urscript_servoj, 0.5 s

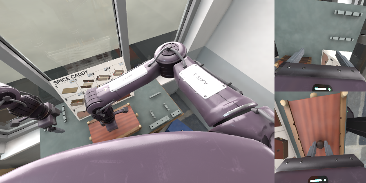R joints 85 -9 -109 97 -73 -7 89, 292 105 109, 0 -1 -100, -96 -29 0, 26. L joints 70 88 -86 120 -76 -9 50, 340 386 149, 0 0 -100, 94 33 0, 110. Torso joints 834. Base. Camera 123 -7 711, 52 -8 -85, -15 -99 0
servoj([1.4796, -0.1633, -1.9055, 1.6865, -1.2685, -0.1301, 1.5557]) # right
rq_move(194) # right
servoj([1.2184, 1.5412, -1.5060, 2.0866, -1.3197, -0.1508, 0.8663]) # left
rq_move(0) # left
set_torso([0.834])
set_base([0.000, 0.000, 0.0000])

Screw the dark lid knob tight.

servoj([1.4488, -0.1539, -1.8807, 1.6721, -1.2965, -0.1444, 2.6410]) # right
rq_move(254) # right
servoj([1.2173, 1.5402, -1.5073, 2.0858, -1.3176, -0.1522, 0.8659]) # left
set_torso([0.835])
set_base([0.000, 0.000, -0.0002])
